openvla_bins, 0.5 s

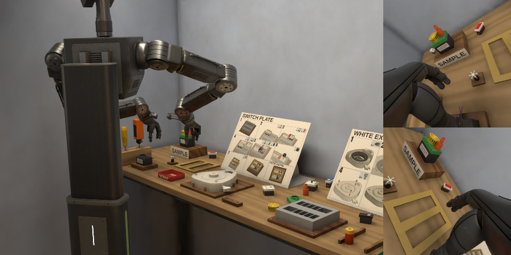R -3 63 2328, 3 98 19, 43 -19 88, 81, tips 13 -11 103, 20 89 104, 5 89 105, -8 34 55, -17 33 50. L -184 53 2403, 3 98 19, -43 19 -88, 62, tips 13 -3 105, 20 -77 106, 5 -76 105, -8 -34 55, -18 -33 50. Base. Camera 669, -3 -98 -20

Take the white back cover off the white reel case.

130 128 126 129 128 128 255 128 128 128 128 128 128 128 128 128 128 128 128 128 128 128 130 128 126 128 128 128 196 128 128 128 128 128 128 128 128 128 128 128 128 128 128 128 42 85 89
